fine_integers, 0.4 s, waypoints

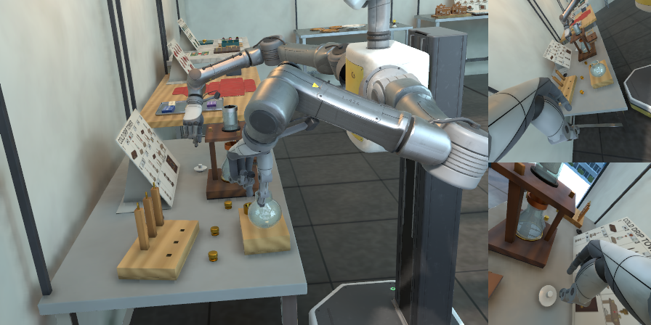R 644 -442 129, -1 0 -100, 25 97 0, 19, tips 14 25 134, 17 74 135, 7 47 80, -11 44 71. L 443 519 314, 0 0 -100, -45 89 0, 20, tips 14 -25 134, 16 -77 135, 7 -47 80, -11 -44 71. Base. Camera 456 1425 727, 1 -94 -35, -100 2 -7
64411,-44213,12935,-3894,-31107,-61,1946,1430,2463,13420,1656,7397,13529,715,4660,8025,-1077,4381,7102,44278,51874,31433,-7288,30558,-73,2038,1439,-2501,13387,1628,-7668,13509,699,-4651,7987,-1070,-4383,7138,0,0,0

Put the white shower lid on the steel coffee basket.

64663,-45053,7449,-3927,-31185,43,1622,1438,2752,13391,1585,7437,13523,614,4661,8035,-1077,4281,7105,44280,51865,31482,-7285,30563,-63,2029,1423,-2460,13387,1613,-7627,13506,694,-4664,8011,-1068,-4382,7147,6,0,-2
